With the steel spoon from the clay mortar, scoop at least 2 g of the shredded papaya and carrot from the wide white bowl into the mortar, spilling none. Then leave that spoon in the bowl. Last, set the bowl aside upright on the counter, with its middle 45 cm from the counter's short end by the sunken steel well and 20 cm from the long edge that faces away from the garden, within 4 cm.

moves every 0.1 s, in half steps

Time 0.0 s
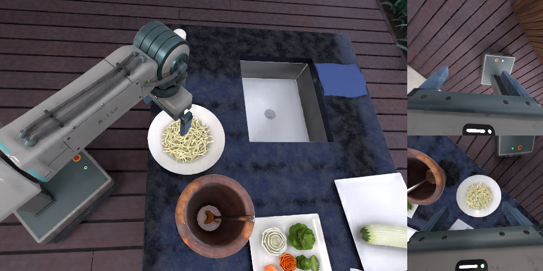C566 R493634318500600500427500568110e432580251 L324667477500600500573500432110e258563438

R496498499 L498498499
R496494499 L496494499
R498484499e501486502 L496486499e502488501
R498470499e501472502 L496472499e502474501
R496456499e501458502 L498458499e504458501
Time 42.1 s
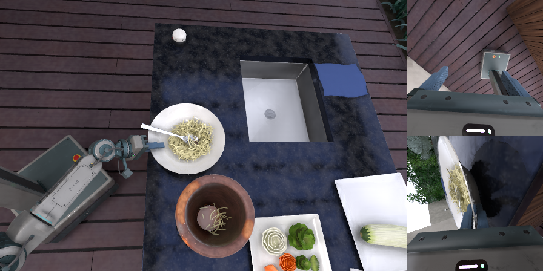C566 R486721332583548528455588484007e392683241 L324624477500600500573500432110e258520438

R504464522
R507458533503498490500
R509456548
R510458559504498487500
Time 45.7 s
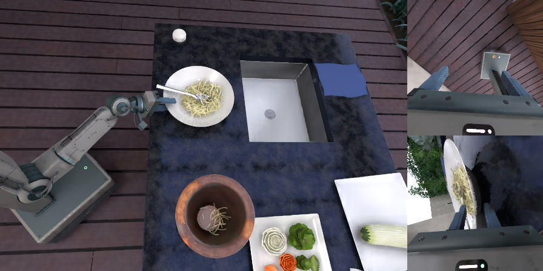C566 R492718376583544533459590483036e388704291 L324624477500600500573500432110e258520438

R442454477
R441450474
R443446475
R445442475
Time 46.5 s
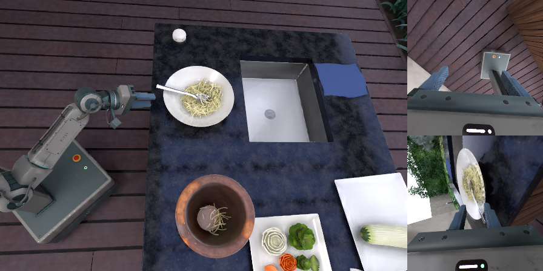C566 R474701369583545533458589483036e375704284 L323624477500600500573500432110e258520438

R485480494
hold
R499494498
hold
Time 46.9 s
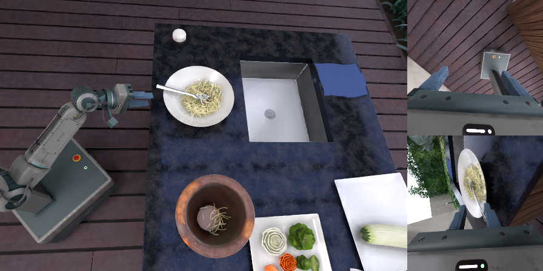C566 R473699369583545533458589483036e374704284 L323624477500600500573500432110e258520438

hold
hold
hold
hold
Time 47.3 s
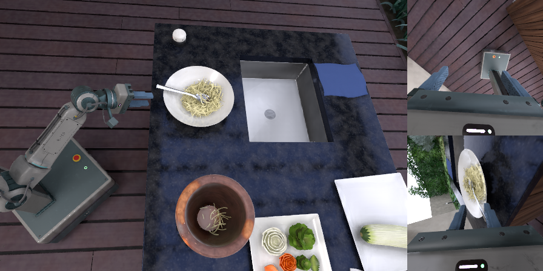C566 R473699369583545533458589483036e374704284 L323624477500600500573500432110e258520438

hold
hold
hold
hold
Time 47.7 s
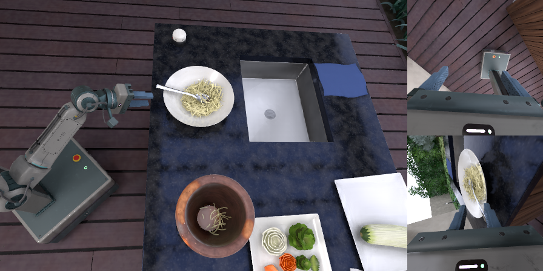C566 R473699369583545533458589483036e374704284 L323624477500600500573500432110e258520438

hold
hold
hold
hold
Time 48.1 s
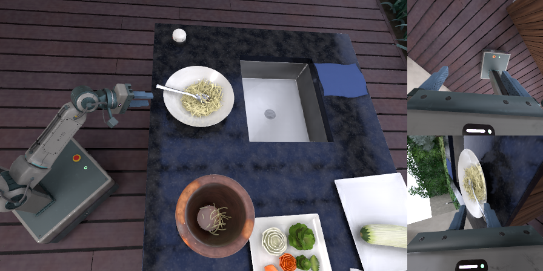C566 R473699369583545533458589483036e374704284 L323624477500600500573500432110e258520438

hold
hold
hold
hold
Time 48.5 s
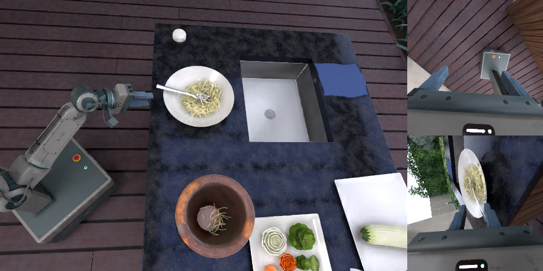C566 R473699369583545533458589483036e374704284 L323624477500600500573500432110e258520438

done
